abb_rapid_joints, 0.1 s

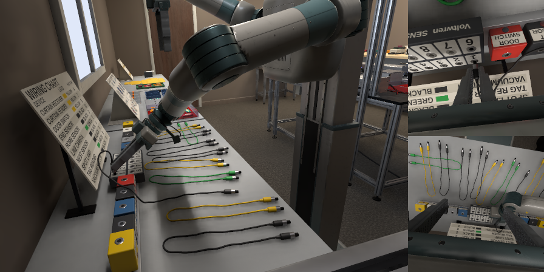R joints 122 27 -100 108 -62 86 -102, 517 -81 431, 0 0 -100, 0 100 0, 128. L joints 81 21 -116 101 20 -70 109, 732 77 89, 77 0 -64, 0 100 0, 14. Torso joints 798. Base. Camera 624 841 447, -22 -90 -36, -96 26 -6
T_ROB_R: MoveAbsJ [121.9,26.8,-100.1,107.9,-61.7,86.4,-102.3], vmax, fine, tool0;
T_ROB_R: g_MoveTo 128.0;
T_ROB_L: MoveAbsJ [81.1,21.5,-116.1,101.1,19.8,-70.1,108.5], vmax, fine, tool0;
T_ROB_L: g_MoveTo 13.5;
Set_torso [797.6];
Set_base [0.0,0.0,0.0];

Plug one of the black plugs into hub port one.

T_ROB_R: MoveAbsJ [121.8,26.7,-100.1,107.7,-61.8,86.4,-102.4], vmax, fine, tool0;
T_ROB_L: MoveAbsJ [79.8,21.2,-116.3,99.7,18.6,-69.4,108.7], vmax, fine, tool0;
T_ROB_L: g_MoveTo 0.0;
Set_base [-0.2,-0.2,0.0];
